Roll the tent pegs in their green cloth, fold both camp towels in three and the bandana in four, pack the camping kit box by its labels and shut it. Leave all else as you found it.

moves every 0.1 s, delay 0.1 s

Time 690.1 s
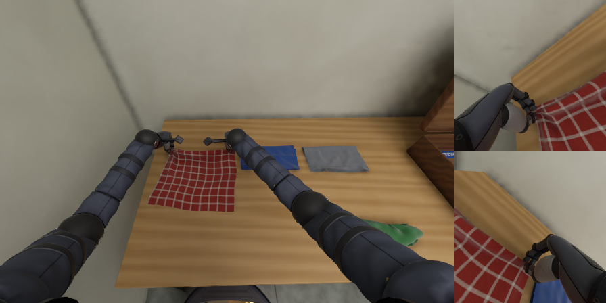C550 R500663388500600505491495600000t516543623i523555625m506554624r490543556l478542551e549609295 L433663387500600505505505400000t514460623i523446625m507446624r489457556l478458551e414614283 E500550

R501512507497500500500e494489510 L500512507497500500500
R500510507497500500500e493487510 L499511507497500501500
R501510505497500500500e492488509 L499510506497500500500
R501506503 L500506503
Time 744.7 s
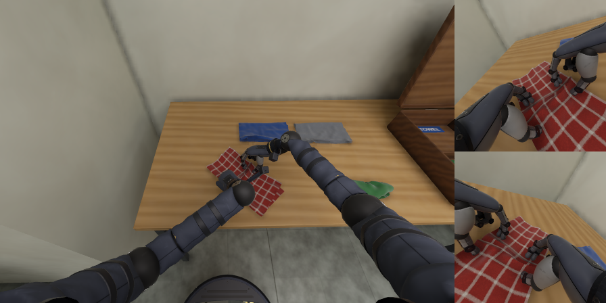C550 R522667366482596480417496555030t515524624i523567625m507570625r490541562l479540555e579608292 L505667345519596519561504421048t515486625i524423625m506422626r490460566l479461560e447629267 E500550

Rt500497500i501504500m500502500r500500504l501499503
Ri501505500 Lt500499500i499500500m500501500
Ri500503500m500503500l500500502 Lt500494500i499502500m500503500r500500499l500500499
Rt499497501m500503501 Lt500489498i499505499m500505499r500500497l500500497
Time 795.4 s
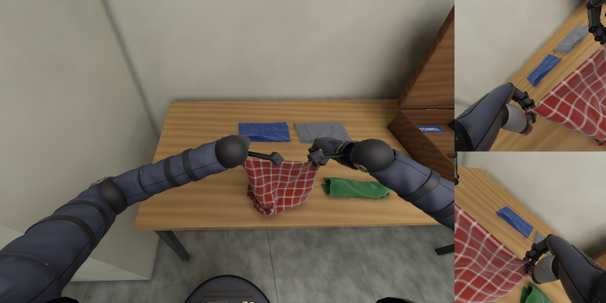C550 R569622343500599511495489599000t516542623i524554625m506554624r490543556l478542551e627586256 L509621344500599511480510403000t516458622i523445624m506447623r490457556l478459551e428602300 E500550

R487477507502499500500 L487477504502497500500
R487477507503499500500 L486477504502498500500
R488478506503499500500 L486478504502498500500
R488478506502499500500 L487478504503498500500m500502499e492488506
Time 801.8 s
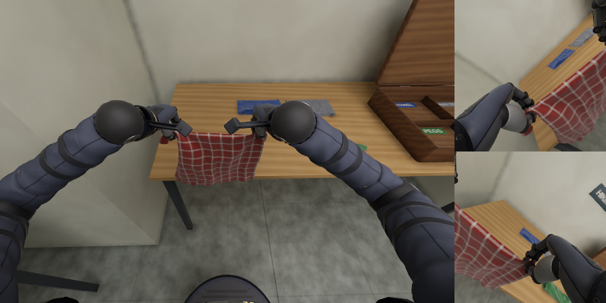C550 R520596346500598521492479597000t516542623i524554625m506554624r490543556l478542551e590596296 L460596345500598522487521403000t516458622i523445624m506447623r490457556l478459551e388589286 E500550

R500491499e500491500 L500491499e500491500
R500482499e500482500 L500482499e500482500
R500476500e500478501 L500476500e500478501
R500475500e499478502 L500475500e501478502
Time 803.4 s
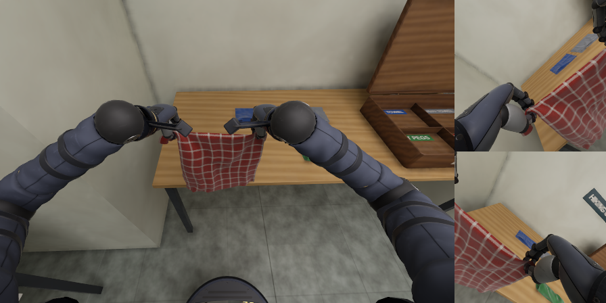C550 R520596346500598521492479597000t516542623i524554625m506554624r490543556l478542551e591596297 L460595345500598522487521403000t516458622i523445624m506447623r490457556l478459551e389589286 E500550

B500500458
L502500500 B500500449
R502500499 L502500500 B500500442
B500500435
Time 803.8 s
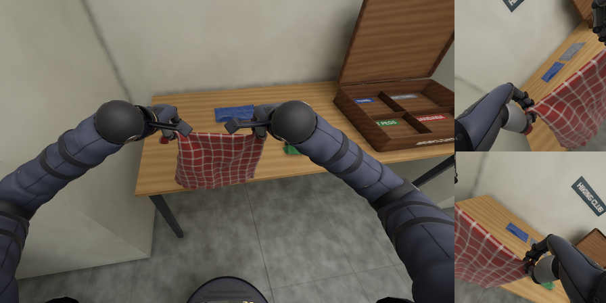C550 R521596346500598521492479597000t516542623i524554625m506554624r490543556l478542551e591596296 L460596345500598522487521403000t516458622i523445624m506447623r490457556l478459551e388589286 E500550

B500500429
L501499500 B500500425
B500500423
B500500422
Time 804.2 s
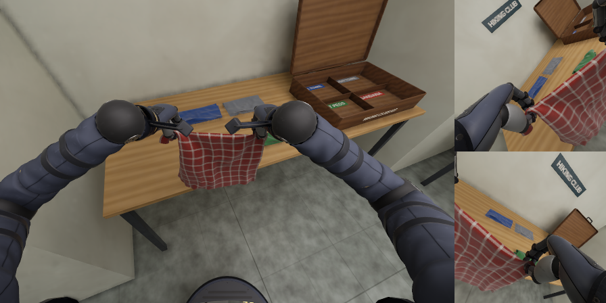C550 R521596346500598521492479597000t516542623i524554625m506554624r490543556l478542551e591596296 L460595345500598522487521403000t516458622i523445624m506447623r490457556l478459551e389589286 E500550

B500500422
B500500424
B500500429
B500500435
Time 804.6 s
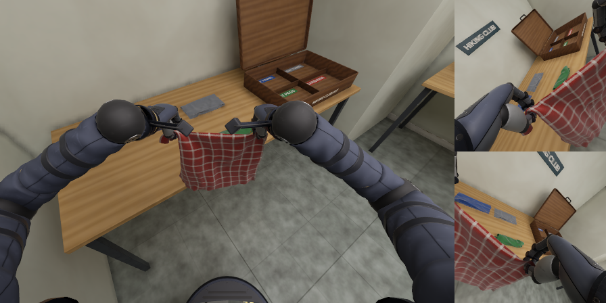C550 R521596346500598521492479597000t516542623i524554625m506554624r490543556l478542551e590596296 L460595345500598522487521403000t516458622i523445624m506447623r490457556l478459551e388589286 E500550

B500500441
B500500449
L499500499 B500500458
B500500468
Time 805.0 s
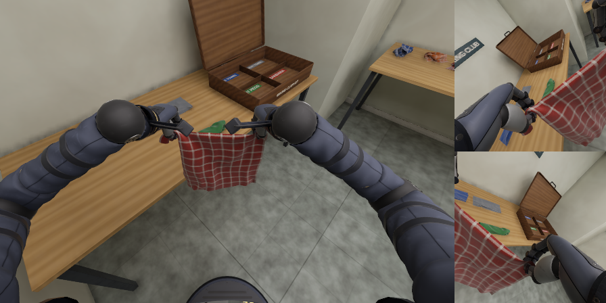C550 R521596346500598521492479597000t516542623i524554625m506554624r490543556l478542551e590596296 L460595345500598522487521403000t516458622i523445624m506447623r490457556l478459551e388589286 E500550

L498500499 B500500479
R498499500 B500500490
L498500500 B505500498
R498500500 L498500500 B516500501
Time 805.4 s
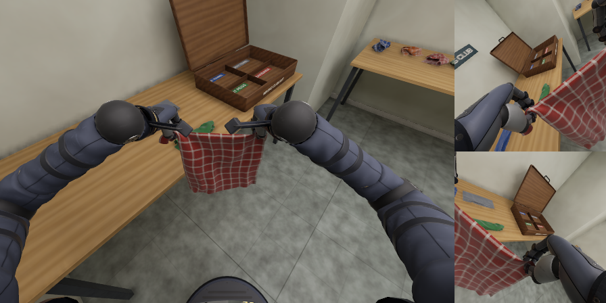C550 R520596346500598522492478597000t516542623i524554625m506554624r490543556l478542551e590596297 L460595345500598522487522403000t516458622i523445624m506447623r490457556l478459551e388589287 E500550

B529500501
B542500500
B552500500
B558500500
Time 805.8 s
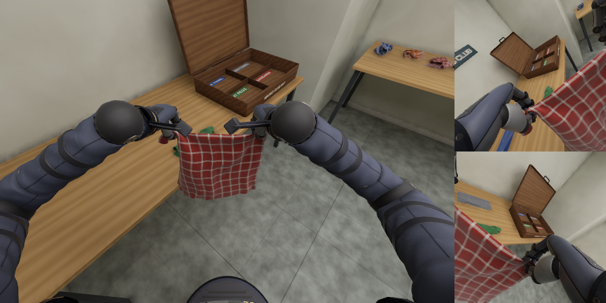C550 R520596346500598522492478597000t516542623i524554625m506554624r490543556l478542551e590596297 L460595345500598522487522403000t516458622i523445624m506447623r490457556l478459551e388589286 E500550

B560500500
B558500500
B553500500
B544500500
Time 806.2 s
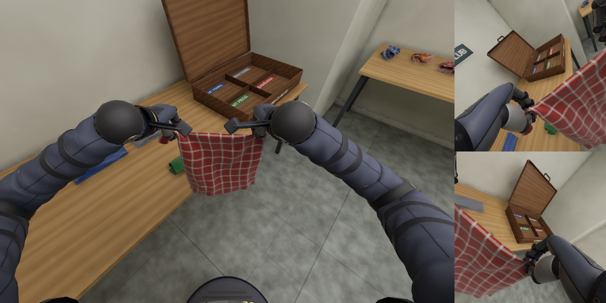C550 R520596346500598521492479597000t516542623i524554625m506554624r490543556l478542551e590596296 L460596345500598521487521403000t516458622i523445624m506447623r490457556l478459551e388589285 E500550

B533500500
B520500500
B507500501
B500500508
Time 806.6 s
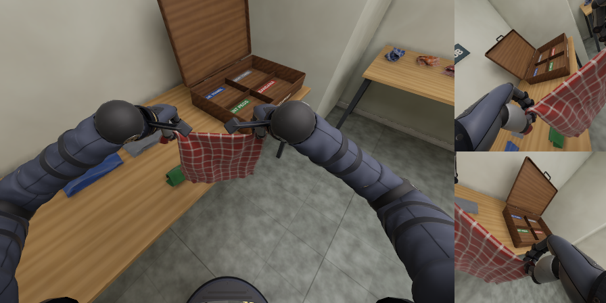C550 R520596346500598521492479598000t516542623i524554625m506554624r490543556l478542551e590596295 L460596345500598521487521403000t516458622i523445624m506447623r490457556l478459551e388589284 E500550

B499500519
B499500530
L498501502 B500500540
R498501502 B500500550
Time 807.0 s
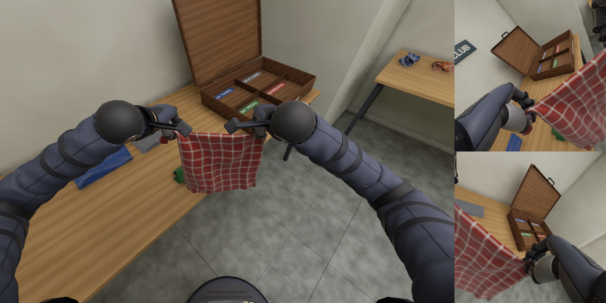C550 R520596346500598521492479597000t516542623i524554625m506554624r490543556l478542551e590596297 L460595345500598522487521403000t516458622i523445624m506447623r490457556l478459551e388589286 E500550

L498500500 B500500558
B500500565
R499499498 B500500570
B500500575
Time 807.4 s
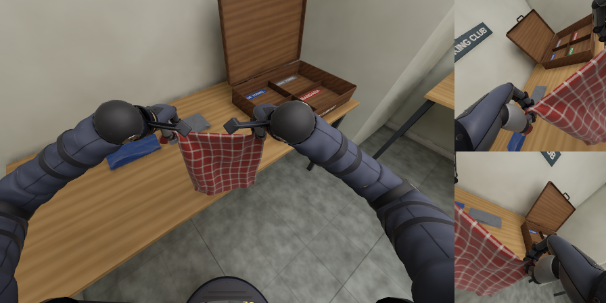C550 R520596346500598521492479597000t516542623i524554625m506554624r490543556l478542551e590596297 L460595345500598522487521403000t516458622i523445624m506447623r490457556l478459551e388589286 E500550

L499500500 B500500577
B500500578
B500500578
R500499499 B500500576
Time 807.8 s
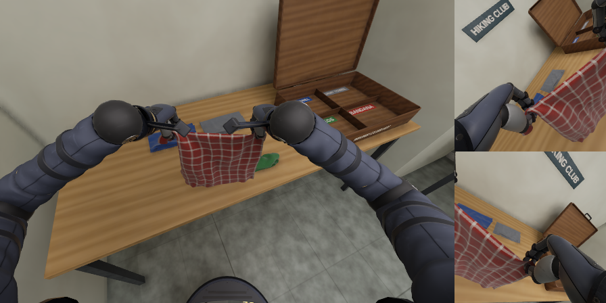C550 R520596346500598521492479597000t516542623i524554625m506554624r490543556l478542551e590596296 L459595345500598522487521403000t516458622i523445624m506447623r490457556l478459551e388589285 E500550

B500500572
B500500567
L501500500 B500500561
B500500552
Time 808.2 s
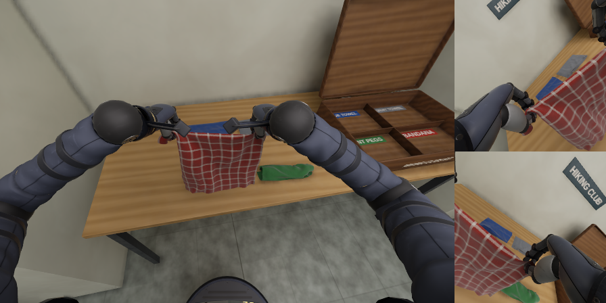C550 R520596346500598521492479597000t516542623i524554625m506554624r490543556l478542551e590596297 L459595345500598522487521403000t516458622i523445624m506447623r490457556l478459551e388589285 E500550

L501500500 B500500543
B500500534
R502500499 L502500500 B500500524
B500500512
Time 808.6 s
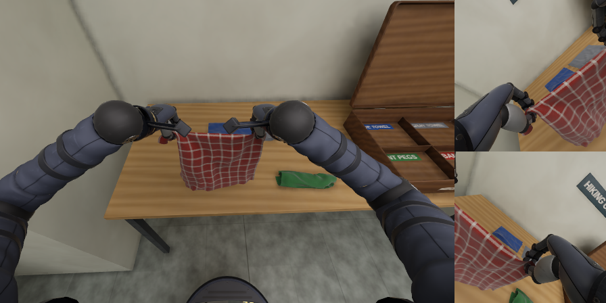C550 R520596346500598521492479597000t516542623i524554625m506554624r490543556l478542551e590596297 L460596345500598522487521403000t516458622i523445624m506447623r490457556l478459551e388589286 E500550

R503500500 L502499500
hold
hold
L500500500
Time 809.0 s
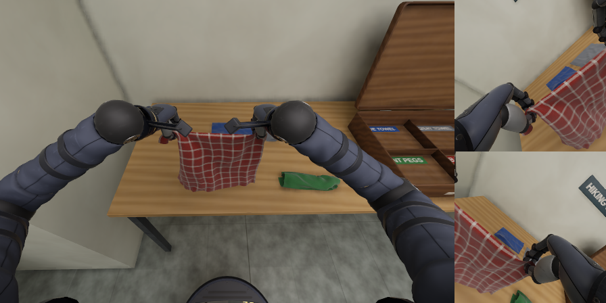C550 R520596346500598521492479597000t516542623i524554625m506554624r490543556l478542551e590596296 L460595345500598522487521403000t516458622i523445624m506447623r490457556l478459551e388589286 E500550

hold
hold
hold
hold
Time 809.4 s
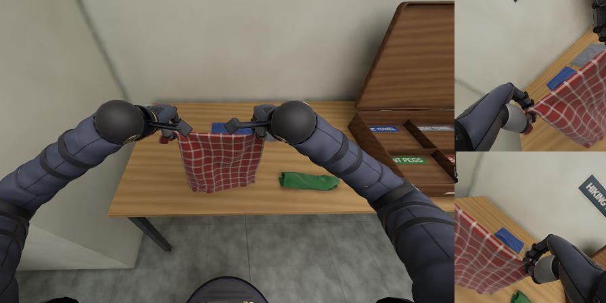C550 R520596346500598521492479597000t516542623i524554625m506554624r490543556l478542551e590596296 L460595345500598522487521403000t516458622i523445624m506447623r490457556l478459551e388589286 E500550

hold
hold
hold
hold
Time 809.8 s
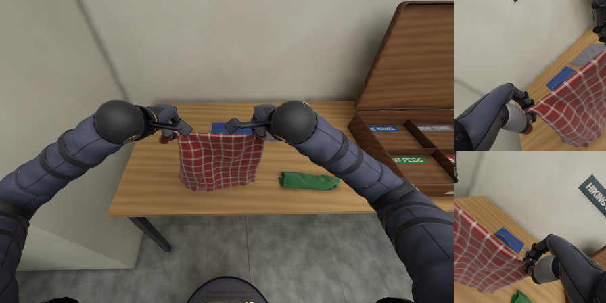C550 R520596346500598521492479597000t516542623i524554625m506554624r490543556l478542551e590596296 L460595345500598522487521403000t516458622i523445624m506447623r490457556l478459551e388589286 E500550

hold
hold
hold
hold
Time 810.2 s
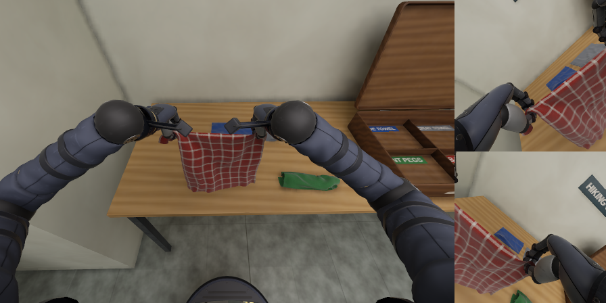C550 R520596346500598521492479597000t516542623i524554625m506554624r490543556l478542551e590596296 L460595345500598522487521403000t516458622i523445624m506447623r490457556l478459551e388589286 E500550

hold
hold
hold
hold
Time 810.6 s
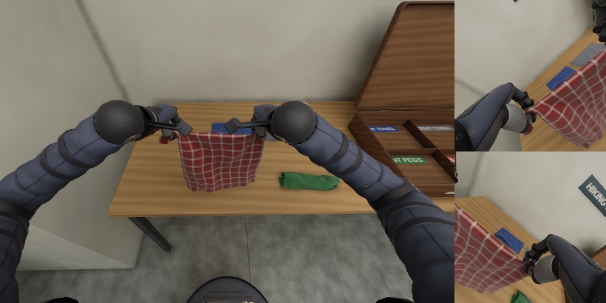C550 R520596346500598521492479597000t516542623i524554625m506554624r490543556l478542551e590596296 L460595345500598522487521403000t516458622i523445624m506447623r490457556l478459551e388589286 E500550

hold
hold
hold
hold
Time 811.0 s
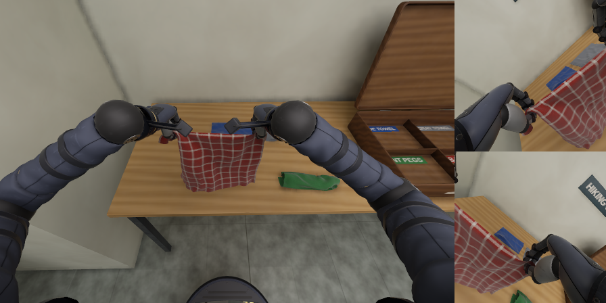C550 R520596346500598521492479597000t516542623i524554625m506554624r490543556l478542551e590596296 L460595345500598522487521403000t516458622i523445624m506447623r490457556l478459551e388589286 E500550

hold
hold
hold
hold
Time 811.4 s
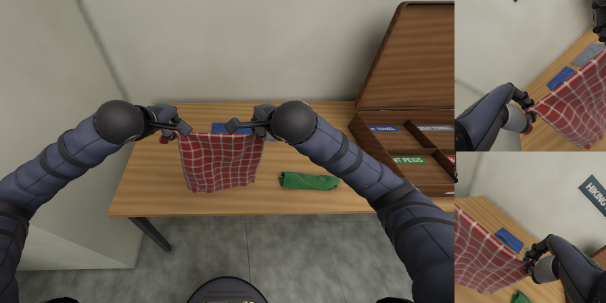C550 R520596346500598521492479597000t516542623i524554625m506554624r490543556l478542551e590596296 L460595345500598522487521403000t516458622i523445624m506447623r490457556l478459551e388589286 E500550

hold
R490504499 L490504499
R481507499 L480508499
R476508499501499500500 L475509498
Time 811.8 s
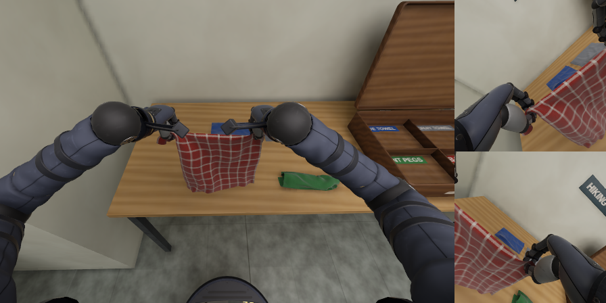C550 R516598346500598521492479597000t516542623i524554625m506554624r490543556l478542551e586597298 L456597345499598522487521403000t516458622i523445624m506447623r490457556l478459551e384589282 E500550

R475508499 L475509498501499500500
R477509499 L477509499
R479509499 L479510499
R480511498 L479511498
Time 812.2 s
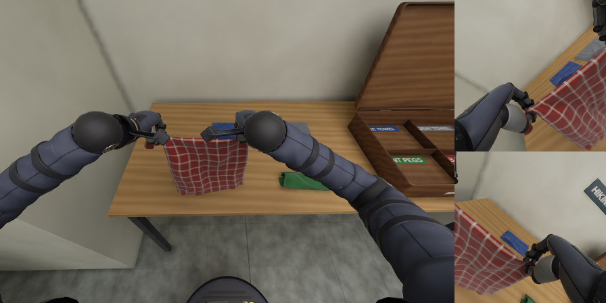C550 R506601346500598522492478597000t516542623i524554625m506554624r490543556l478542551e579599300 L446601345499597522488522403000t516458622i523445624m506447623r490457556l478459551e377586272 E500550

R479512497 L478512497
R478512497 L478512496
R478512496 L478512496
R479513496e486503501 L479513497
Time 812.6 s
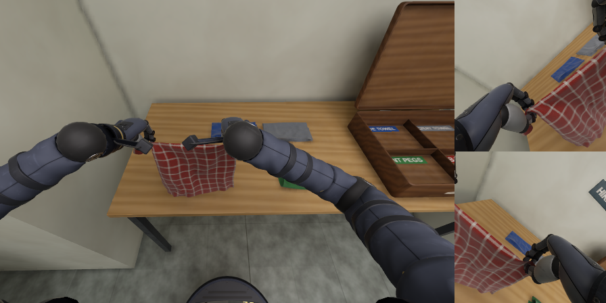C550 R497607344500598522491478597000t516542623i524554625m506554624r490543556l478542551e571602300 L436607343499597522488522403000t516458622i523445624m506447623r490457556l478459551e370582261 E500550

R480513497 L479513497
R480512497 L479513497
R481513497 L481513498
R490516504 L490515504
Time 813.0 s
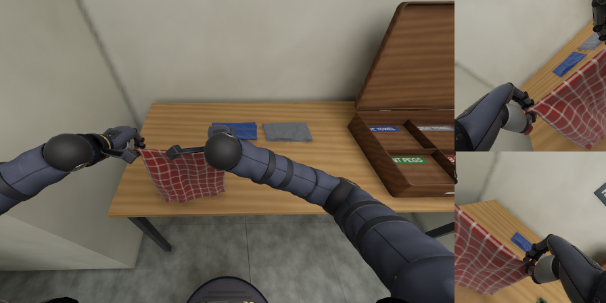C550 R488613343500598522492478597000t516542623i524554625m506554624r490543556l478542551e564604300 L427613342499597522488522403000t516458622i523445624m506447623r490457556l478459551e365576252 E500550

R501519511 L500518510
R507520515 L506520514
R509520516 L508520516
R509518516 L509518516
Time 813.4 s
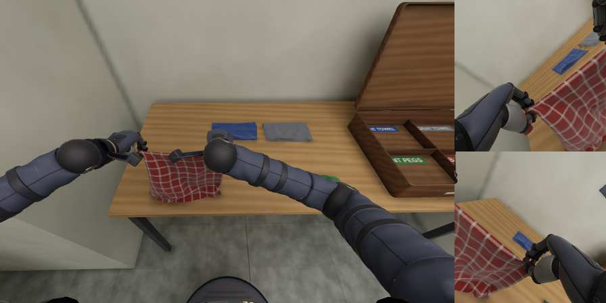C550 R489621348500598522491478597000t516542623i524554625m506554624r490543556l478542551e567606297 L428621347499598522488522403000t516458622i523445624m506447623r490457556l478459551e368583255 E500550

R510516516 L510517516
R511516516e513499498 L510516516
R512517517 L511517517
R513517518 L512517517
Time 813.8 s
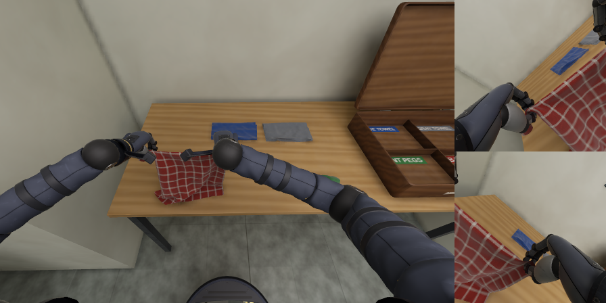C550 R494629356500598522491478597000t516542623i524554625m506554624r490543556l478542551e572606297 L433629355499598522488522403000t516458622i523445624m506447623r490457556l478459551e375592262 E500550

R512517517 L512516517e514513514
R511517516 L511516517
R511516516 L511516517
R512515516 L512516516
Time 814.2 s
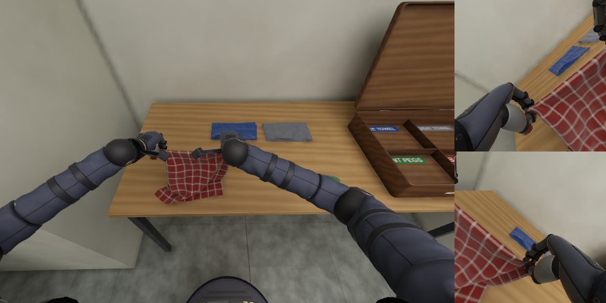C550 R498636363500598522491478597000t516542623i524554625m506554624r490543556l478542551e574607295 L438636363499598522488522403000t516458622i523445624m506447623r490457556l478459551e381598268 E500550

R514515516 L513515516
R515515516 L513515515
R514514516 L513514515
R513514516 L513513516
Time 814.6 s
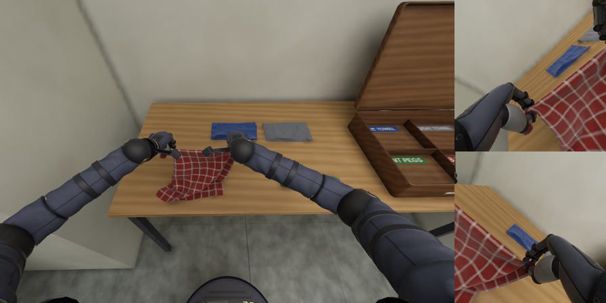C550 R504643371499598522492478597000t516542623i524554625m506554624r490543556l478542551e577607294 L444643369499598522488522403000t516458622i523445624m506447623r490457556l478459551e389603273 E500550

R513514516 L513514516
R514514516 L513515516
R514514515e504497501 L514514516
R514514515e503497502 L514514516
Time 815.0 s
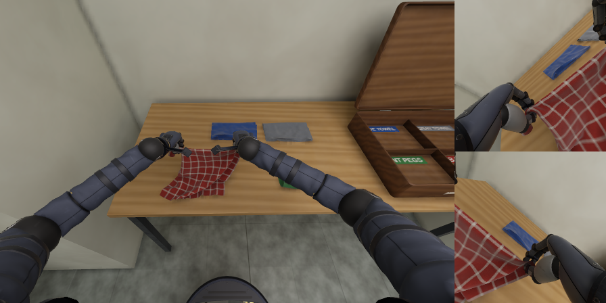C550 R510649378499598522491478597000t516542623i524554625m506554624r490543556l478542551e578606294 L450649377499598522488522403000t516458622i523445624m506447623r490457556l478459551e397606279 E500550

R513513515 L512513514
R508508509 L507508508
L502502503
R500500499
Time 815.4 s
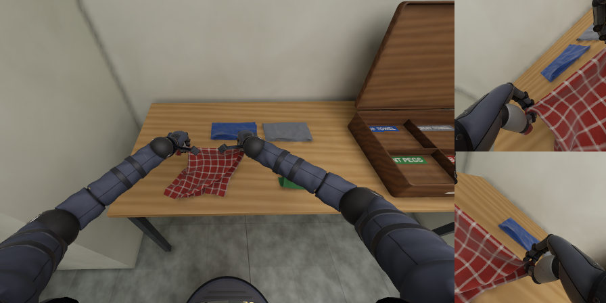C550 R514653382499598522491478597000t516542623i524554625m506554624r490543556l478542551e578605294 L453653381499598522488522403000t516458622i523445624m506447623r490457556l478459551e402608281 E500550

hold
hold
hold
R491501500 L491501500
